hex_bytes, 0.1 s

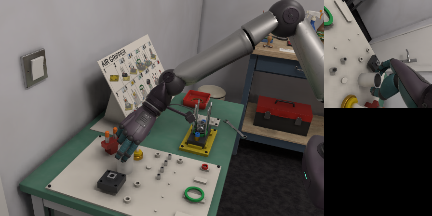R -71 520 728, -45 88 16, -34 0 -94, 41, tips 15 18 124, 23 74 126, 6 74 125, -10 42 57, -22 41 52. Base. Camera 588, 3 46 89, 100 -6 0

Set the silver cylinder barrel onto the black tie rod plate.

800800800800800800BA5800800800800800800800800800800800800800800800800800800
